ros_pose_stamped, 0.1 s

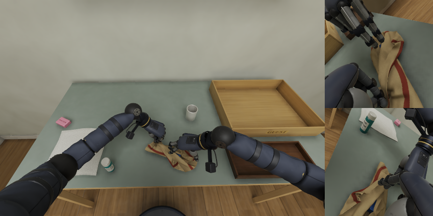R 378 -93 78, 0 0 -100, 35 94 0, 96, tips 15 -12 123, 24 104 125, 6 106 125, -10 41 66, -21 39 60. L 474 25 21, 0 0 -100, 22 98 0, 0, tips 10 -54 118, 20 -38 118, 6 -45 63, -10 -43 56, -22 -42 51. Base. Head 0 49. Camera 128 0 674, 66 0 -75, 0 -100 0
right_pose: {position: {x: 0.3778, y: -0.0934, z: 0.0775}, orientation: {x: -0.178, y: -0.984, z: 0.000, w: 0.001}}
right_gripper: {position: 0.0960}
right_thumb: {thumb_x: 0.0150, thumb_y: -0.0120, thumb_z: 0.1230}
right_index: {index_x: 0.0238, index_y: 0.1045, index_z: 0.1247}
right_middle: {middle_x: 0.0059, middle_y: 0.1064, middle_z: 0.1253}
right_ring: {ring_x: -0.0099, ring_y: 0.0406, ring_z: 0.0656}
right_little: {little_x: -0.0215, little_y: 0.0386, little_z: 0.0600}
left_pose: {position: {x: 0.4743, y: 0.0251, z: 0.0209}, orientation: {x: -0.111, y: -0.994, z: 0.002, w: 0.000}}
left_gripper: {position: 0.0000}
left_thumb: {thumb_x: 0.0104, thumb_y: -0.0535, thumb_z: 0.1181}
left_index: {index_x: 0.0198, index_y: -0.0381, index_z: 0.1183}
left_middle: {middle_x: 0.0065, middle_y: -0.0452, middle_z: 0.0631}
left_ring: {ring_x: -0.0102, ring_y: -0.0426, ring_z: 0.0562}
left_little: {little_x: -0.0222, little_y: -0.0417, little_z: 0.0510}
base: {forward: 0.0000, left: 0.0000, turn_left: 0.000}
head: {pan: -0.001, tilt: 0.850}

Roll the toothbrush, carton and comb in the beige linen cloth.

right_pose: {position: {x: 0.3744, y: -0.0890, z: 0.0774}, orientation: {x: -0.182, y: -0.983, z: 0.000, w: 0.001}}
right_gripper: {position: 0.0953}
right_thumb: {thumb_x: 0.0150, thumb_y: -0.0070, thumb_z: 0.1245}
right_index: {index_x: 0.0238, index_y: 0.1020, index_z: 0.1252}
right_middle: {middle_x: 0.0059, middle_y: 0.1028, middle_z: 0.1253}
right_ring: {ring_x: -0.0100, ring_y: 0.0407, ring_z: 0.0649}
right_little: {little_x: -0.0212, little_y: 0.0386, little_z: 0.0601}
left_pose: {position: {x: 0.4743, y: 0.0250, z: 0.0209}, orientation: {x: -0.111, y: -0.994, z: 0.002, w: 0.000}}
left_thumb: {thumb_x: 0.0165, thumb_y: -0.0583, thumb_z: 0.1161}
left_index: {index_x: 0.0196, index_y: -0.0358, index_z: 0.1170}
left_middle: {middle_x: 0.0064, middle_y: -0.0450, middle_z: 0.0636}
left_ring: {ring_x: -0.0102, ring_y: -0.0428, ring_z: 0.0560}
left_little: {little_x: -0.0218, little_y: -0.0417, little_z: 0.0509}
